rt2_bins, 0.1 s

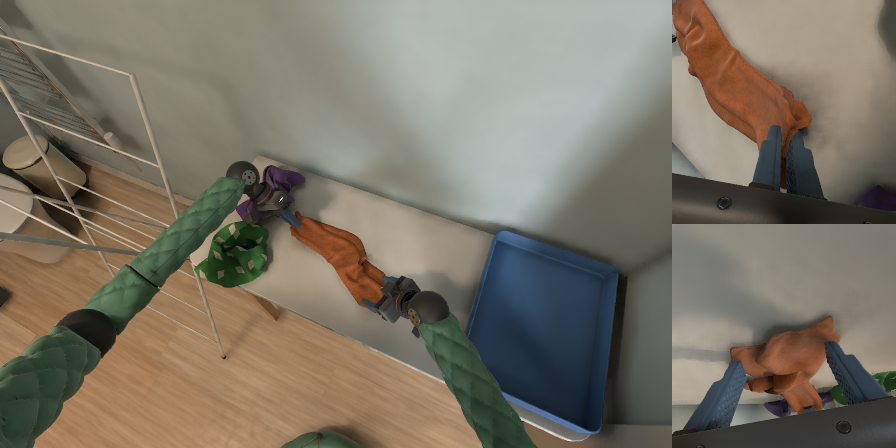R 658 56 23, 21 65 -73, -95 31 0, 76. L 745 354 50, 1 -60 -80, 0 80 -60, 7. Base. Camera 368 -44 953, 41 27 -87, 43 -90 -8

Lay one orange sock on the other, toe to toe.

0 128 128 126 128 128 128 80 128 128 128 128 128 128 239 128 128 128
